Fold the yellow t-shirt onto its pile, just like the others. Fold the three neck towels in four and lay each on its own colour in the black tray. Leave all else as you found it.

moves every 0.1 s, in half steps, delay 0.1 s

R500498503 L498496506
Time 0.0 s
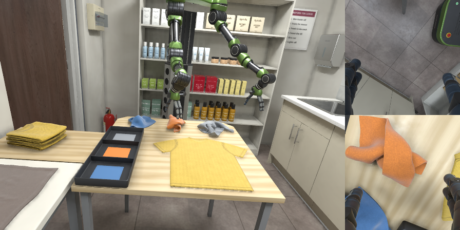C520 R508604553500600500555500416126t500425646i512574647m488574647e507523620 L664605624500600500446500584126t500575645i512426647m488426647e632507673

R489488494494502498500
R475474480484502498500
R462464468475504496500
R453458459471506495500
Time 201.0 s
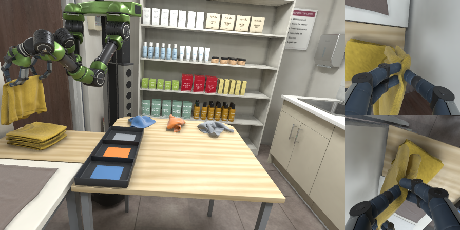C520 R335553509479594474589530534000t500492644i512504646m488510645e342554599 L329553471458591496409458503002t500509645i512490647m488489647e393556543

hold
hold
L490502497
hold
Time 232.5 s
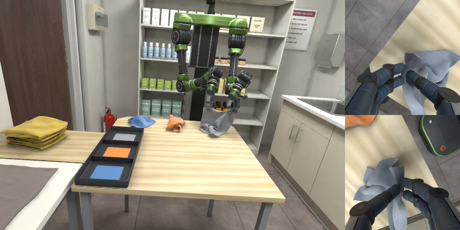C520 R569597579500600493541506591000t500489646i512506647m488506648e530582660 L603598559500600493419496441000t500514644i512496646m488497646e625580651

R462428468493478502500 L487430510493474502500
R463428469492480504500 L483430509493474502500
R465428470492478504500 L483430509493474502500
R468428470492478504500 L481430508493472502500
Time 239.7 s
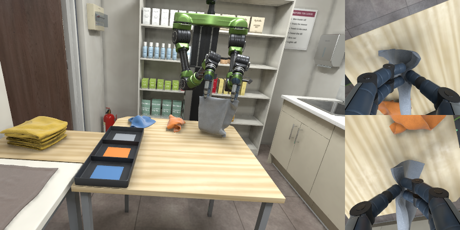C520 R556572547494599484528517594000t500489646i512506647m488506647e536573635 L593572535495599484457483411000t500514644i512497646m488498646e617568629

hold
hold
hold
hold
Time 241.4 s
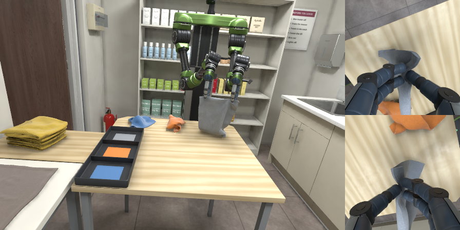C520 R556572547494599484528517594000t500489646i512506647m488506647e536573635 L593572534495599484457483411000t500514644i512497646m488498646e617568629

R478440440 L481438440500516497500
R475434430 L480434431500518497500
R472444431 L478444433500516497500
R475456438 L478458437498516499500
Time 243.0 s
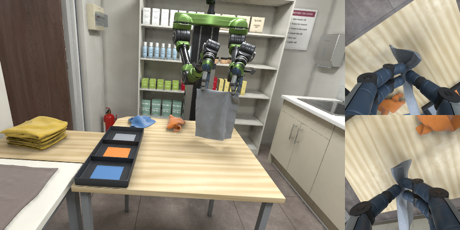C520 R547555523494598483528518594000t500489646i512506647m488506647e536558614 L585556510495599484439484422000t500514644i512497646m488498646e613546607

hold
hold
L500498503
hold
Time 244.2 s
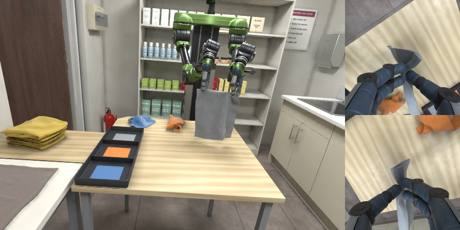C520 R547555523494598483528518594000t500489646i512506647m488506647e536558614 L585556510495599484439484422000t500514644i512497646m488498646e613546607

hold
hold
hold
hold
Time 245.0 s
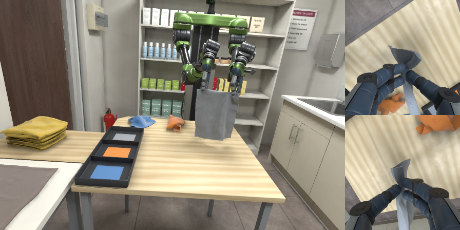C520 R547555523494598483528518594000t500489646i512506647m488506647e536558614 L585556510495599484439484422000t500514644i512497646m488498646e613546607

R496506515501500498500 L498508519
R492514530503500500500 L494516534501500498500
R491524541504500498500 L493524548503500500500
R489528547504500498500 L491526554504502498500
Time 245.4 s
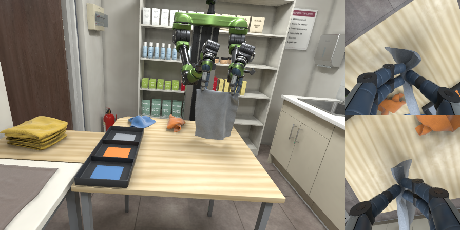C520 R546556524494599484528517594000t500489646i512506647m488506647e536559615 L585557511495599484439484422000t500514644i512497646m488498646e613548608

R489530547504500498500 L490528555504502498500
R489530544506500499500 L488530554504500498500
R490528543 L491528551506500499500
R493528542506498499500 L492526547506500499500
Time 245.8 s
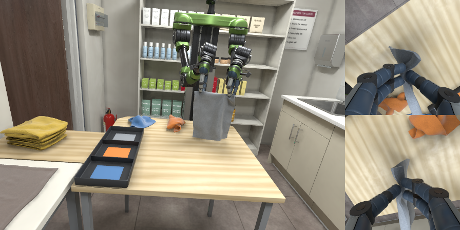C520 R545561531495599486528515595000t500489646i512506647m488506647e534563620 L583562520496599486439486422000t500514644i512497646m488498646e612554613

R494526541 L493526548
R494524541506498499500 L494526551504500498500
R492524540506498499500 L495526552505500496500
R492526540506496499500 L495524552507500498500
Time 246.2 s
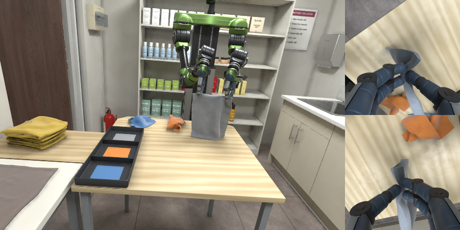C520 R543565537495599488527512595000t500489646i512506647m488506647e533567625 L582566527496599488439488422000t500513644i512497646m488498646e612559618

R493528542504496498500 L497526550
R494526541504496498500 L499526547506500499500
R496518532 L500518536
hold
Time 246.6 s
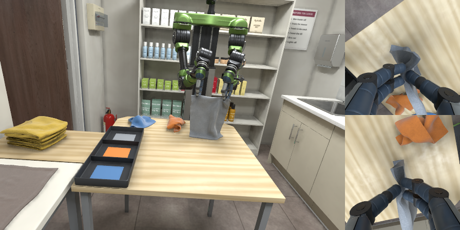C520 R542570544496600491526510596000t500489646i512506647m488506647e531571630 L581570534497600491439491422000t500513644i512497646m488498646e612563624

L500504510
hold
hold
hold
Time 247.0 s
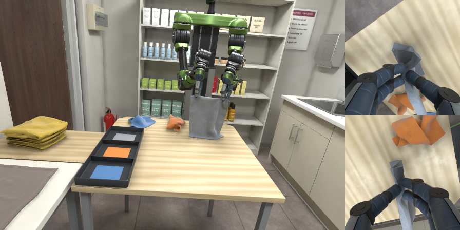C520 R542571546497600492525509596000t500489646i512506647m488506648e530572632 L582572537497600492439492421000t500513644i512497646m488498646e612565625

hold
R500498503
hold
L502498504
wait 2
L500498503
R502498504
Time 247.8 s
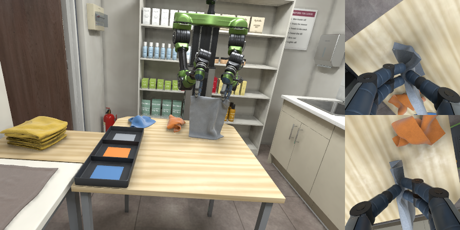C520 R542571546497600492525509596000t500489646i512506647m488506647e530572632 L582572537497600492439492421000t500513644i512497646m488498646e612565625

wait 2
R499508517501498498500 L500508523501498498500
R500518530503496500500 L499518544501496498500
R499528544504494498500 L500528563503494500500
R499530550 L499530570503494500500
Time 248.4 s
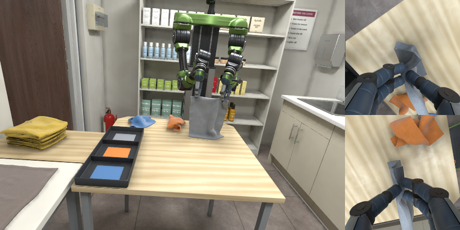C520 R542573548497600492524508597000t500489646i512506647m488506648e530573633 L581573540498600493440493421000t500513644i512497646m488498646e613566627

R499532550504494498500 L499534573504494498500
R498534549506494499500 L501534574504494498500
R502538550506492499500 L502538570504494498500
R503540552506492499500 L503540568506494499500
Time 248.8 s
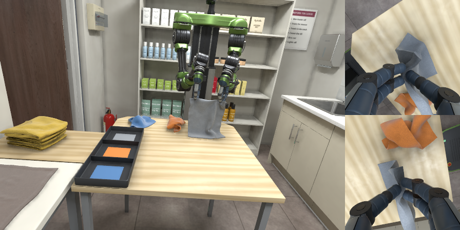C520 R542578556498600495521506598000t500489646i512506647m488506648e528576640 L581579551499600494442495419000t500513644i512497646m488498646e613572636

R504540554506490499500 L503542568506496499500
R503540555506490499500 L505540569507496498500
R503542552504490498500 L505540572505496496500
R502544550504490498500 L507540573505496496500
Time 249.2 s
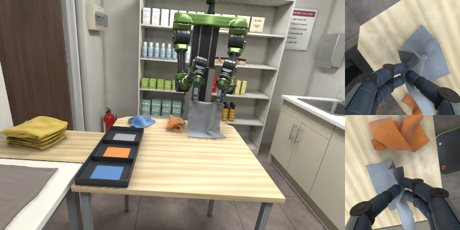C520 R542584564499600497516503599000t500489646i512506647m488506648e526580648 L582585562499600497444497417000t500513644i512497646m488498646e615577645

R502544550504490498500 L505544572506494499500
R503540548504492498500 L504544566506494499500
R504530538504494498500 L503534548
L502520530
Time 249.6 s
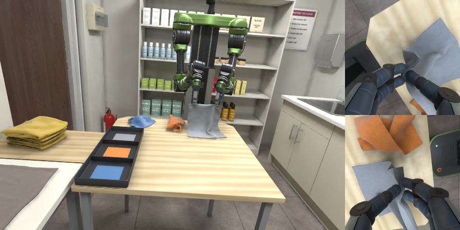C520 R543591571500600499511501599000t500489646i512506647m488506648e524582657 L583592572500600500447500415000t500513644i512497646m488498646e618581656

hold
hold
L500500503
hold
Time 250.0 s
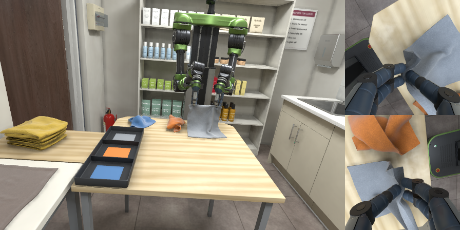C520 R543593573500600500510500599000t500489646i512506647m488506648e523583660 L583594575500600500447501415000t500513644i512497646m488498646e619582659

hold
hold
R499506484499498502500 L499504484
R496512466 L500512464
R495518451500496500500 L501516450500498500500
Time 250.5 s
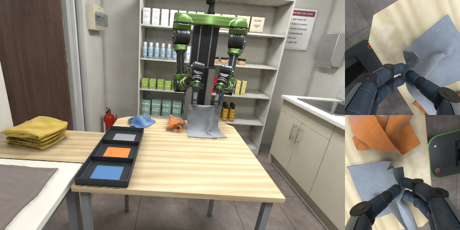C520 R543593572500600500510500600000t500489646i512506647m488506648e523583660 L583594574501600500447501415000t500513644i512497646m488498646e619582659

R497520442500496500500 L503518444
R498520440500496500500 L503518444
R501520443499496502500 L503520444497498500500
R500524444498496499500 L503524444497498500500
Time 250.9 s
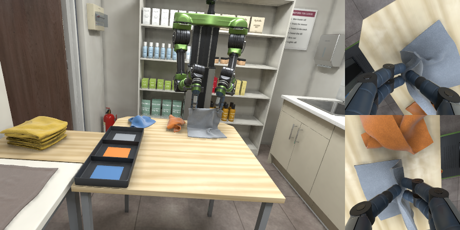C520 R542596563500600501508499600000t500489646i512506647m488506648e524582654 L583597565501600501448501415000t500513644i512497646m488498646e617580653

R500528444498494499500 L501528443
R500534444 L500530442500496500500
R501538443 L498532443
R501538440499496502500 L500534442
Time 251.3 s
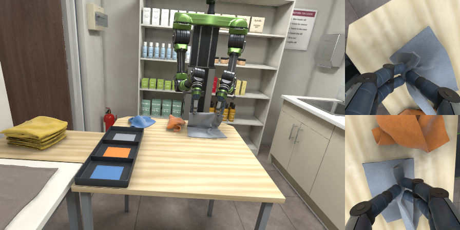C520 R542601554500600501505499600000t500489646i512506647m488506647e524580649 L583602556501600501449501414000t500513644i512497646m488498646e617578648

R499536439497494500500 L501538443
R500542442 L500546447497498500500
R499550446498494499500 L501554450
R500560447500494500500 L501562453
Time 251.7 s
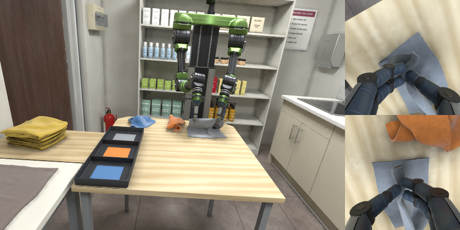C520 R542608544500600500503500600000t500489646i512506647m488506647e525578643 L583608547501600501450501413000t500513644i512497646m488498646e615575642

R499562449500494500500 L501564453
R499558456 L501560460
R498552466 L500552467
R498546476 L500546477
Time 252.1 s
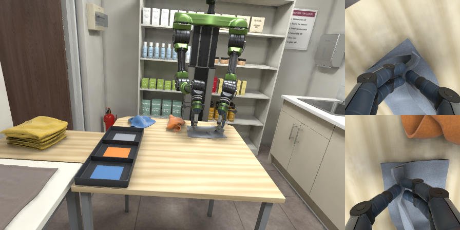C520 R542617536500600501500499600000t500489646i512506647m488506647e525576638 L583618539501600501450501413000t500513644i512497646m488498646e615573638

R501542483 L502540484
R500528490 L503528490
R501516496
hold
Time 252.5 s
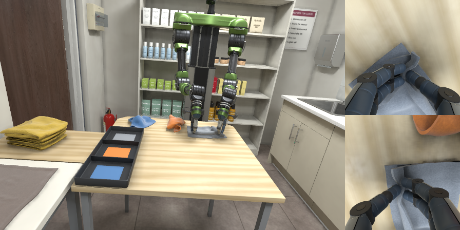C520 R542623533500600501500499600000t500489646i512506647m488506647e526574635 L583624536501600500450500413000t500513644i512497646m488498646e615572635

hold
hold
R497506500 L503506502
R496510499 L506512502
R496510499
